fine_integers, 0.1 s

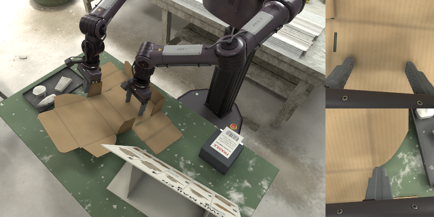R 719 -161 892, 37 1 -93, 2 -100 0, 0. L 586 1 837, 32 1 -95, 2 -100 0, 84. Base. Camera 904 566 1690, -39 -45 -80, -78 62 3
71918,-16074,89163,-30809,-247,-5986,0,58629,138,83706,-30969,-288,-5100,8433,0,0,0

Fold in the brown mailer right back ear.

69336,-16170,90189,-30964,-261,-5134,0,58576,280,81838,-30990,-311,-4963,8440,-20,-1,-5
